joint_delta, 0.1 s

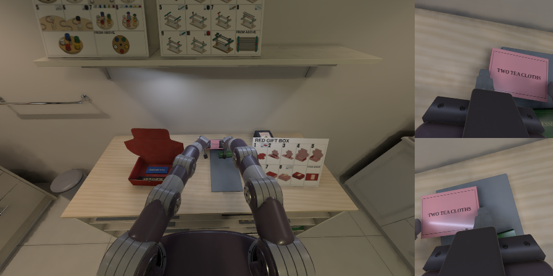R joints -6 77 10 42 -22 14 28, 743 -137 31, 61 -3 -79, -4 -100 1, 0. L joints -17 96 -11 34 -23 26 33, 748 19 30, 61 -1 -79, -2 -100 -1, 0. Torso joints 701. Base. Camera 28 -1 801, 72 0 -69, -1 -100 0

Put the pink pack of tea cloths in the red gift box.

R497471503523511501491500 L498454508550492484512501
